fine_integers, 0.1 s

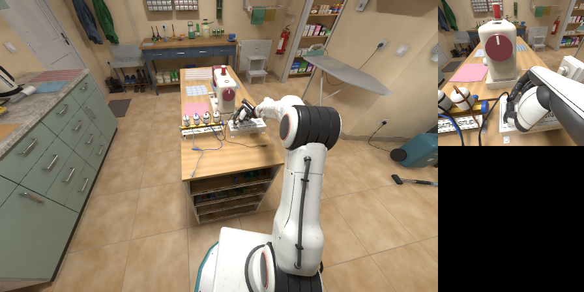R 809 191 86, 3 60 -80, 100 -4 0, 0, tips 24 51 155, 26 78 157, 10 63 91, -14 61 81, -31 59 73. Camera 21 169 686, 67 10 -74, 16 -99 0
80922,19095,8571,-18986,-18170,-6296,0,2440,5133,15498,2597,7813,15713,960,6321,9079,-1411,6092,8050,-3101,5858,7319

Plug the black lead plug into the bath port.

80917,19153,8471,-18933,-18104,-6334,7,2578,5621,15288,2734,7335,15498,959,6335,9038,-1446,6134,7958,-3045,5866,7314
